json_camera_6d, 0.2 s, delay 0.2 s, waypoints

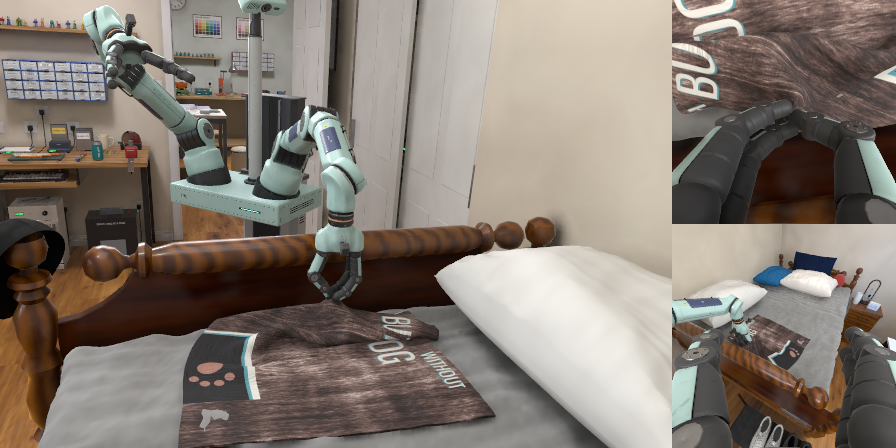R -431 -345 1175, 61 61 -50, -73 19 -66, 152, tips 0 -92 177, 15 91 178, -15 91 178. L 1 166 1222, -5 95 32, -98 2 -21, 0, tips 0 19 172, 15 1 173, -15 10 172. Camera 1526, 5 -95 -32
{"right": {"position": [-0.431, -0.345, 1.175], "rotation": [0.312, -0.766, -0.562, -0.725, 0.189, -0.662], "gripper": 0.152, "thumb": [0.000, -0.092, 0.177], "index": [0.015, 0.091, 0.178], "middle": [-0.015, 0.091, 0.178]}, "left": {"position": [0.001, 0.166, 1.222], "rotation": [0.207, 0.321, -0.924, -0.977, 0.017, -0.213], "gripper": 0.000, "thumb": [0.000, 0.019, 0.172], "index": [0.015, 0.001, 0.173], "middle": [-0.015, 0.010, 0.172]}}

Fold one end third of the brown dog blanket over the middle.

{"right": {"position": [-0.432, -0.344, 1.175], "rotation": [0.308, -0.766, -0.564, -0.734, 0.186, -0.654], "gripper": 0.152, "thumb": [0.000, -0.092, 0.177], "index": [0.015, 0.090, 0.178], "middle": [-0.015, 0.091, 0.178]}, "left": {"position": [0.002, 0.165, 1.154], "rotation": [0.369, 0.130, -0.920, -0.929, 0.031, -0.368], "gripper": 0.000, "thumb": [0.000, 0.006, 0.167], "index": [0.015, 0.010, 0.168], "middle": [-0.015, 0.017, 0.167]}}
